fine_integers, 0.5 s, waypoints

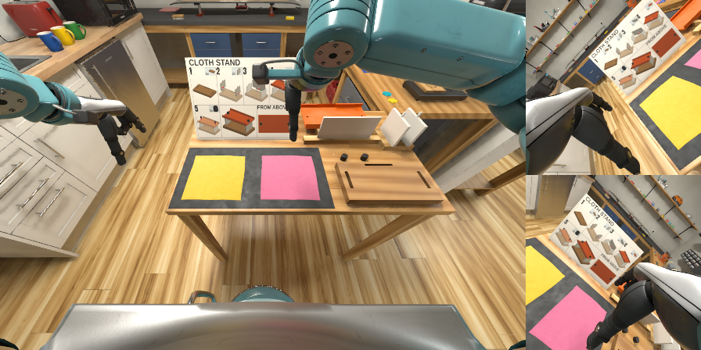R 490 -64 271, 0 0 -100, 100 1 0, 68, tips 15 -11 123, 15 102 125, 6 43 75. L 461 319 225, 0 0 -100, -100 1 0, 68, tips 15 11 124, 15 -101 125, 6 -43 75. Base. Head 0 53. Camera 140 0 519, 60 0 -80, 0 -100 0
48991,-6434,27067,-22113,-22315,4,6849,1521,-1078,12345,1532,10202,12495,591,4339,7454,46116,31949,22477,-22095,22329,11,6794,1523,1061,12353,1510,-10124,12511,595,-4341,7453,0,0,0,16,9261

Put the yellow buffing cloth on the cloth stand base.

51076,559,18368,-21654,-22833,20,5178,1526,74,12562,1534,9205,12655,603,4356,7386,49523,28936,15654,-21374,22983,-10,5507,1513,13,12429,1527,-9294,12565,595,-4342,7429,2,1,0,24,9255
